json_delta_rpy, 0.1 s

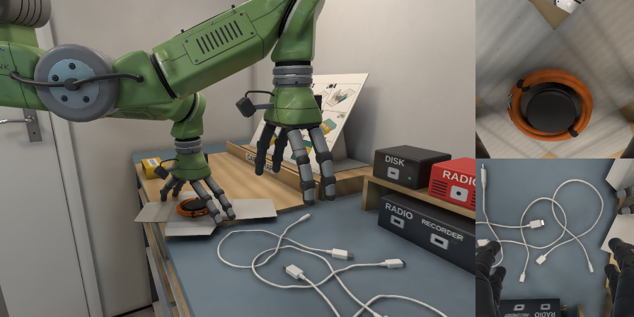R 514 -321 147, 0 0 -100, 0 100 0, 126, tips 18 -74 147, 18 74 147, -18 74 147, -18 -74 147. L 410 -83 6, 3 0 -100, -41 91 -1, 126, tips 18 101 127, 18 -102 128, -18 -103 128, -18 103 128. Base. Camera 256 -700 308, 38 88 -27, 91 -40 -3

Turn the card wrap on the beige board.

{"left": {"position": {"x": -10.2, "y": 3.3, "z": -0.3}, "rotation": {"roll": -0.3, "pitch": -0.2, "yaw": 4.0}}}
